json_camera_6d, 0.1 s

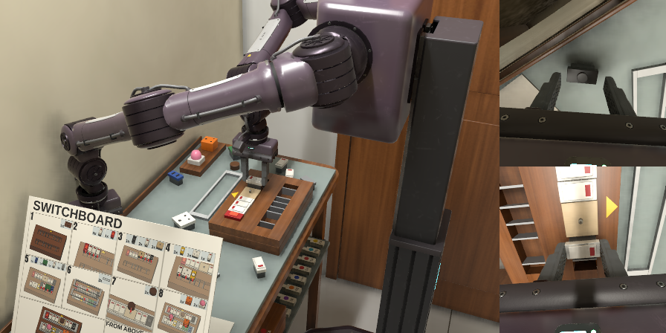R 14 31 1511, 0 85 53, -92 -20 33, 44. L -352 177 1340, 1 85 53, 85 -29 44, 57. Base. Camera 935, -1 -85 -53
{"right": {"position": [0.014, 0.031, 1.511], "rotation": [-0.389, 0.493, -0.778, -0.921, -0.204, 0.331], "gripper": 0.044}, "left": {"position": [-0.352, 0.177, 1.340], "rotation": [-0.522, -0.452, 0.723, 0.853, -0.285, 0.437], "gripper": 0.057}, "base": [0.000, 0.000, 0.000]}

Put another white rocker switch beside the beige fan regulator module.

{"right": {"position": [0.014, 0.033, 1.513], "rotation": [-0.391, 0.490, -0.779, -0.920, -0.197, 0.338], "gripper": 0.034}, "left": {"position": [-0.353, 0.177, 1.340], "rotation": [-0.522, -0.451, 0.724, 0.853, -0.285, 0.438], "gripper": 0.057}, "base": [0.000, 0.000, 0.000]}
